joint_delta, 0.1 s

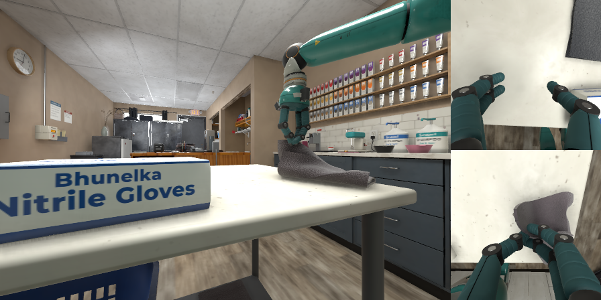R joints 152 91 -111 96 -65 90 -59, 512 -352 959, 1 5 -100, 0 -100 -5, 0, tips 0 -2 145, 12 10 148, -12 0 144. L joints 121 94 -64 118 -81 92 -36, 499 291 971, 29 0 -96, 1 -100 0, 70, tips 0 44 146, 12 -42 147, -12 -43 147. Torso joints 335. Head -20 0. Camera 174 -30 929, 94 -33 0, -33 -94 0

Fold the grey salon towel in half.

R499496500497500502501500t500512493i500487494m500495498 L500500500500500500500499t500500500i500500500m500500500
